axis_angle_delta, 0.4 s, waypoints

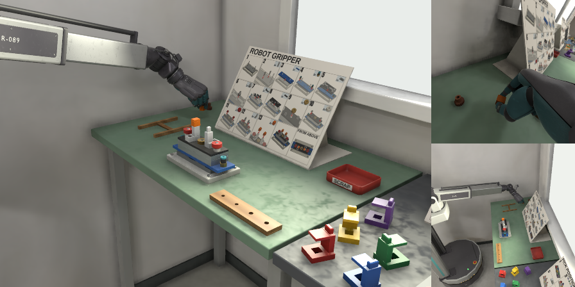R 917 -64 46, 42 5 -91, 12 -99 0, 0, tips 14 38 122, 16 63 122, 7 33 70, -8 28 64, -17 31 57. Base. Camera -314 -1002 529, 75 54 -38, 58 -81 0

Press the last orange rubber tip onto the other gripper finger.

position: -2.5 -2.0 3.1; rotation: 0.22 0.15 -0.96 0.5; thumb: 0.3 1.5 -0.7; index: 0.2 -1.6 -0.5; middle: 0.0 0.0 0.0; ring: 0.0 0.0 -0.1; little: 0.0 0.0 0.1
base: 0.0 0.0 0.0
